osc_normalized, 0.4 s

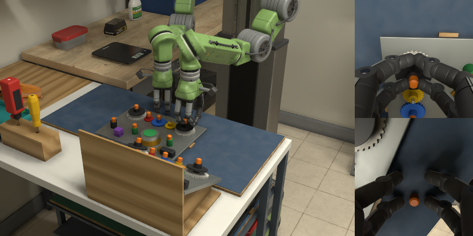R 418 -35 27, 0 0 -100, -82 -57 0, 25, tips 18 -20 147, 18 21 147, -18 21 147, -18 -21 147. L 490 136 68, 0 0 -100, 99 12 0, 0, tips 19 6 145, 18 -6 145, -18 -12 146, -18 12 146. Base. Camera 1470 883 793, -67 -54 -50, -63 78 -1

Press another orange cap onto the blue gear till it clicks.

[0.000, 0.000, 0.000, 0.000, 0.000, 0.000, 0.81, 0.000, 0.048, -0.001, 0.000, -0.045, 0.000, 0.000, -0.032, 0.000, 0.000, 0.032, 0.000, 0.000, 0.000, 0.000, 0.000, 0.000, 0.000, 0.87, 0.000, 0.117, 0.028, 0.000, -0.129, 0.037, 0.000, -0.120, 0.036, 0.000, 0.120, 0.036, 0.000, 0.000, 0.000]
